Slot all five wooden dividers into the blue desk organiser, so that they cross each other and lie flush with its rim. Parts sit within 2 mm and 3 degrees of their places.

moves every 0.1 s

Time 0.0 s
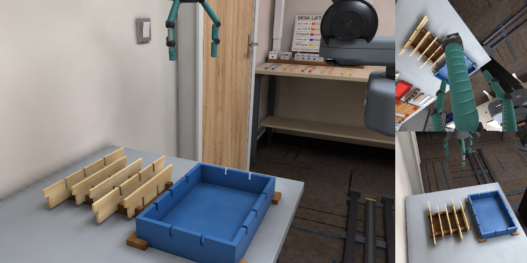C520 R493531479500600500542500591128e546447456

hold
B500505500
B500518500
B500533500
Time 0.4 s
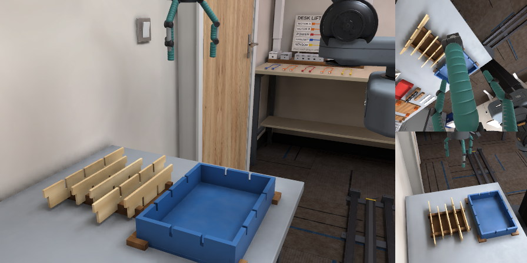C520 R491531476500600499542501591128e545447453

B500540500
B500535500
B500521499
hold
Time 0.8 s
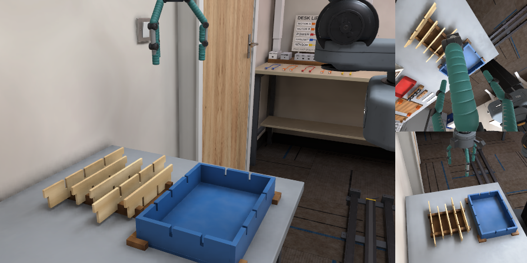C520 R485531462500600501542499591128e539447440

hold
hold
hold
hold
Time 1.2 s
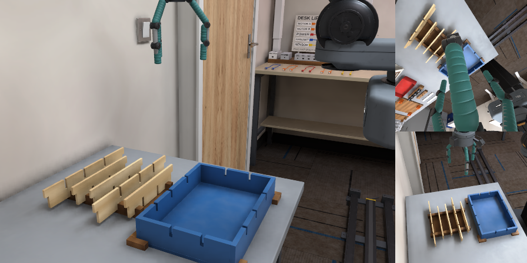C520 R486531464500600500542500591128e539447441

hold
hold
hold
hold
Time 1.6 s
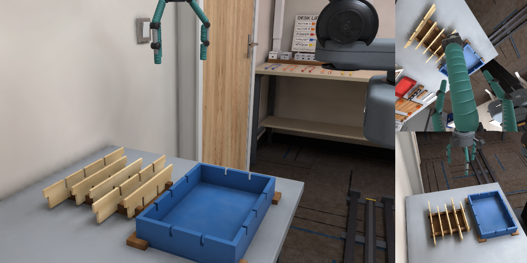C520 R486531464500600500542500591128e539447441

hold
R500504500e500504500
R500512500e500512500
R500520500e500519500
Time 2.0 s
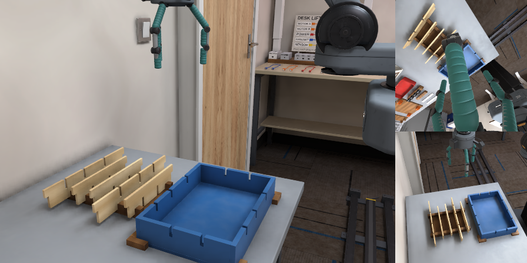C520 R486534464500600500542500591128e539449441

R500525500e500521500
R500525500e499521500
R500522500e499520500
R500519500e500520500
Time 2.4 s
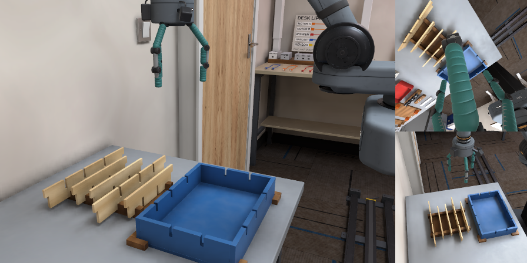C520 R486544464500600500542500591128e538458441

R500520500e500520500
R500519500e500520500
R500518500e501520500
R500513500e501519500
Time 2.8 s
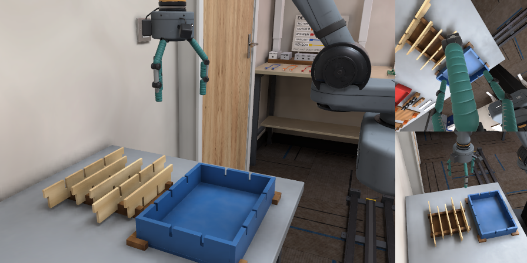C520 R486553464500600500542500591128e539467441

hold
hold
hold
hold
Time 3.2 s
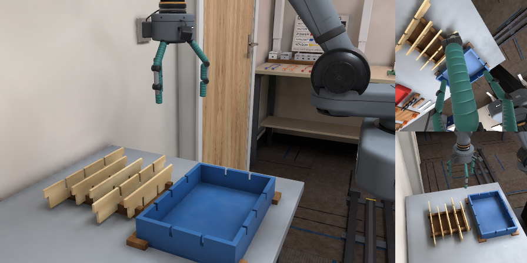C520 R486553464500600500542500591128e539469441

hold
R498501500500502500460
R495502500500504501460
R487507500501510502460
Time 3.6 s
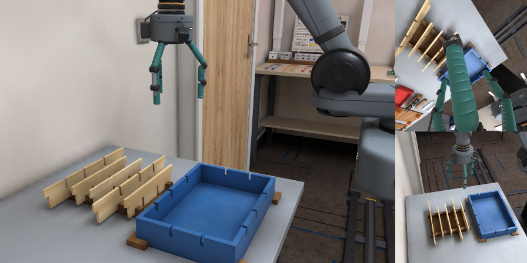C520 R484554464499600500547500588121e538470441

R477513499501518503460
R465518498501526504460
R458522499501533505460
R453526499501537507460
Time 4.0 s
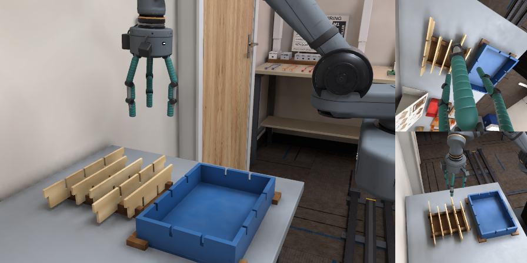C520 R471561463495600502575502566090e528477440

R452528498500537508460
R452529498499537509460
R452531499499538510500
R452531499498537510500
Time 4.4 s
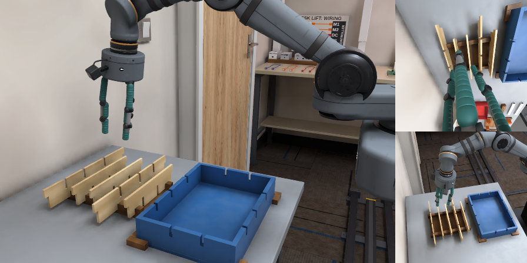C520 R448576462486599507599513507050e515491439

R453530500497535510500
R457529501497532509500
R465526501497526508500
R476519500498517506500
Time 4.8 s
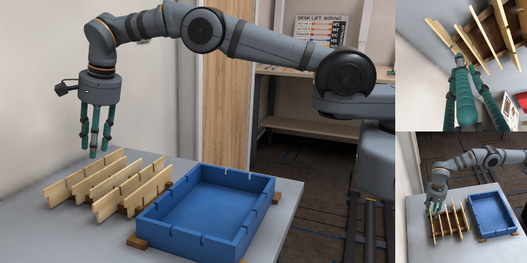C520 R432588462480597510591522464041e504512440

R486513500499509504500
R493507499
R497504500500501502500
hold
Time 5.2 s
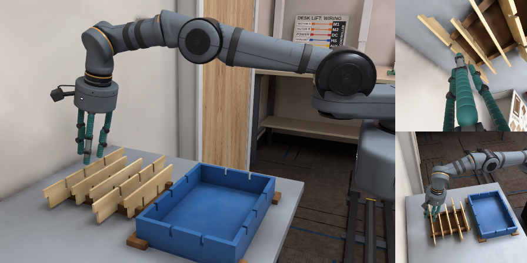C520 R429591462477597510588525459041e503517439

hold
hold
hold
R500502499
R500505499500500499500
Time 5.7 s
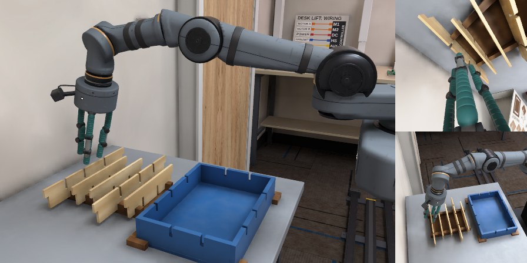C520 R429591462477597510588525459041e503517439

R500512499
R500517501
R500520500
R499518499
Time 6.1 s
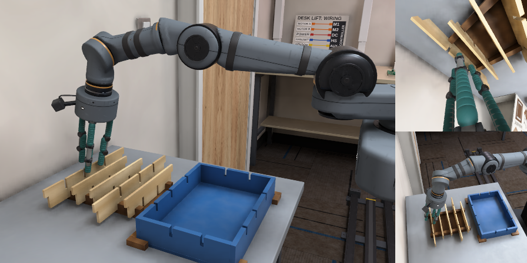C520 R429598462478597510588524459041e502521439

R499513500
R499507501
R500502500
hold
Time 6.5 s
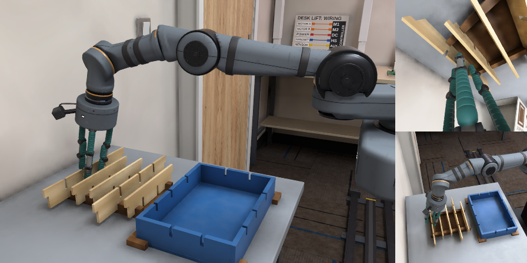C520 R429602462478597510588524459041e502523439

hold
R500500500500500500471
hold
hold
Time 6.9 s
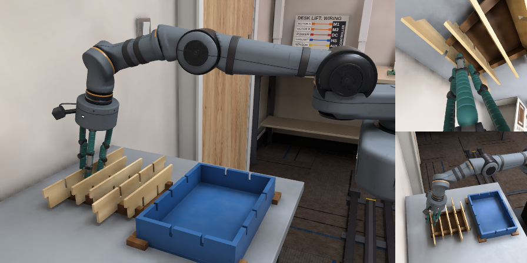C520 R429602462478597510588524459033e502523439

hold
hold
hold
hold
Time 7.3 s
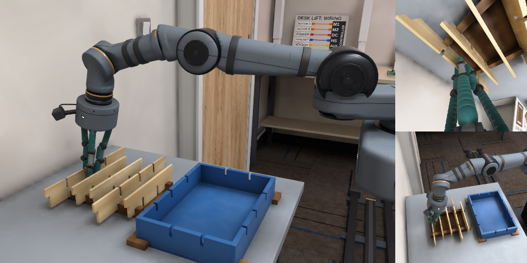C520 R430602460479597510588523459017e502523439

R496499506
hold
R496499506501500502496
hold
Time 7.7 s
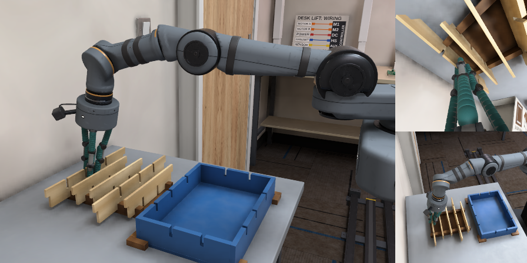C520 R430602460479597509588522459016e502523439

hold
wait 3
R496498506
R496495506
R496488506
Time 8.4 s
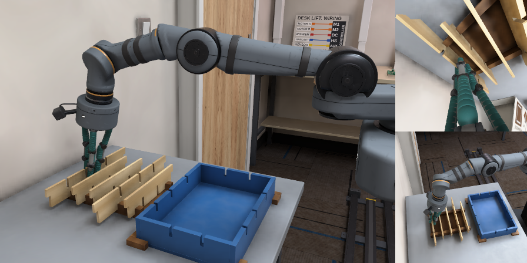C520 R431602460480598509588522459015e502522439

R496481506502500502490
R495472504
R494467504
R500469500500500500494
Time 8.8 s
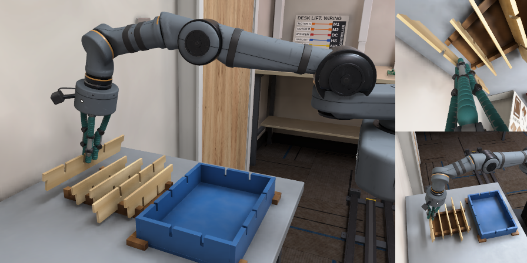C520 R429591462478597510588524459011e503517440

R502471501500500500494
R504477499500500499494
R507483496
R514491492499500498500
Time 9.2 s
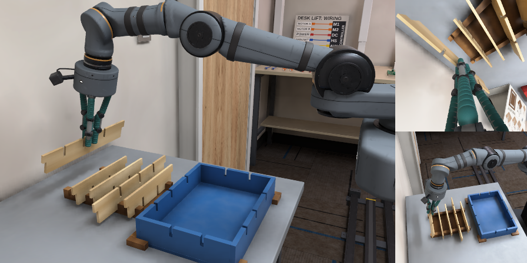C520 R431581462479597510588524459011e504512440

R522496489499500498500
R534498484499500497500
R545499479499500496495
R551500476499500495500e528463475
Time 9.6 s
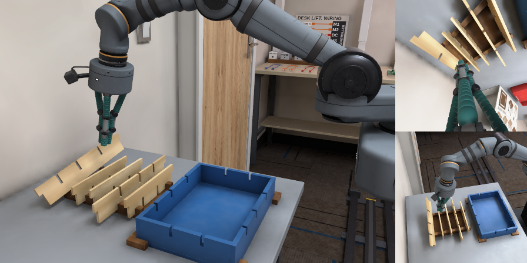C520 R445580455481598508589520459002e513493432

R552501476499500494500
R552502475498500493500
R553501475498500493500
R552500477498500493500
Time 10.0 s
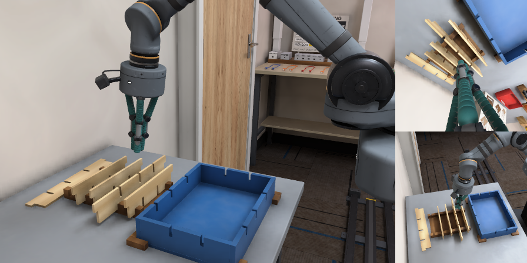C520 R467580444488599506590514459002e526480423

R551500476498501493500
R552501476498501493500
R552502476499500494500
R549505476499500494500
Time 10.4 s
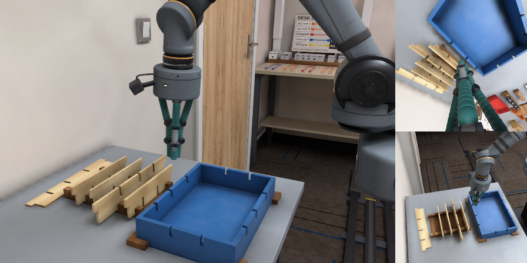C520 R490580434495600504590507458002e539471415

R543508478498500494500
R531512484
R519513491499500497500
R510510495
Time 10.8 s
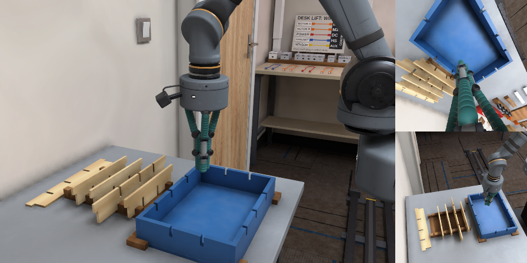C520 R504584427500600503591501458002e544469411

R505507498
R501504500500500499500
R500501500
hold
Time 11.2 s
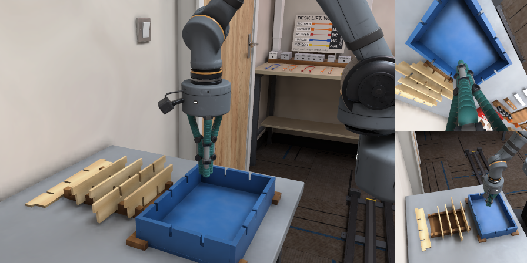C520 R505586426501600502591500458002e543470411

hold
R499500501500499500540
R496500503500497501540
R490500505500494502540
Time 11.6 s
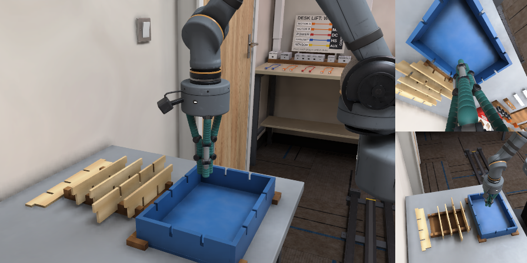C520 R504586427501600502592500460009e543470411

R484499507501490502540
R475500512502484503540
R466500517503478505540
R459500520504473506540
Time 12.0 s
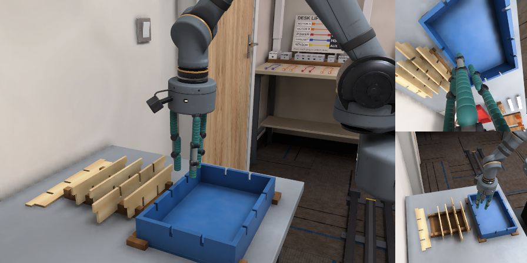C520 R494586432495600505598506483044e538472415

R456500521505470506540
R453499522506468506537
R451499523507468506500
R450499523508469506500
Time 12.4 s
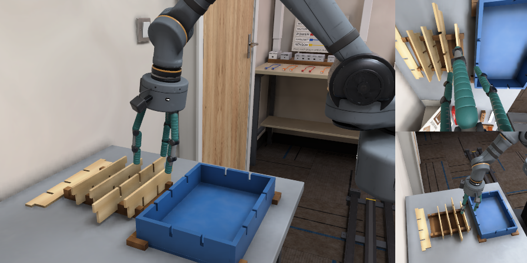C520 R476586440486599508596512524076e529477421

R451499523509469506500
R452499523510469506500
R452499523511469506500
R451500522512469505500
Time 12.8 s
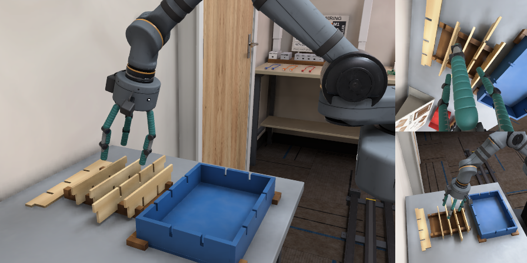C520 R452585451473595513569510571090e520484428

R451500522512469505500
R450500522513470505500
R450499523515471504500
R452499522515472504500
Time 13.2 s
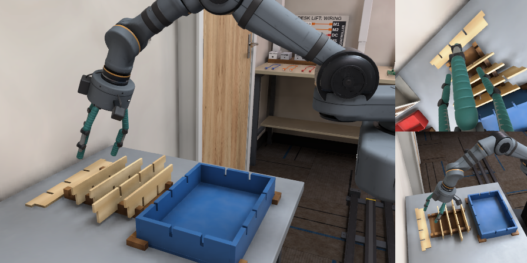C520 R431585461462591517530495595090e512495435

R456501521514474504500
R463507518512479503500
R471513513510483503500
R479521508508488503500
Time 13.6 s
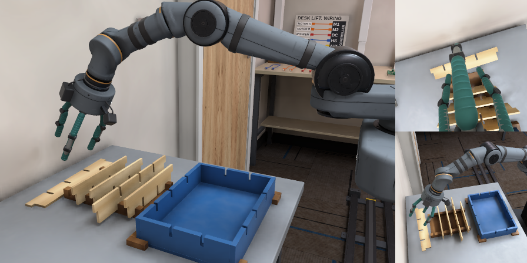C520 R415589468454587519498478598090e505510441

R487527505505493502500
R494528502
R498524502
R500515501
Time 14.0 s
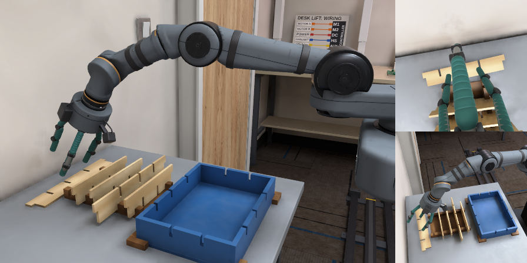C520 R412600470451585519492474596090e503520442

R500508500
hold
hold
hold
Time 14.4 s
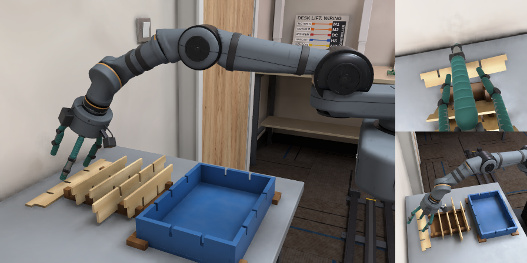C520 R412602470451585519492474596090e503521442

R501504500
R501509500
R500511499
R500511499
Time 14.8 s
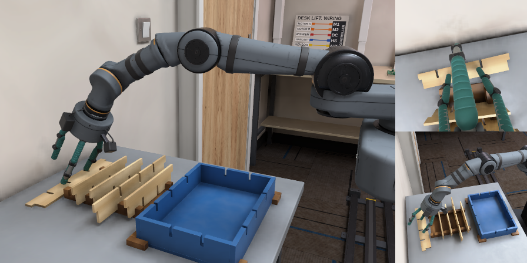C520 R412606470451585519492474596090e502522442

R500509499
R500506500
R500505500
hold
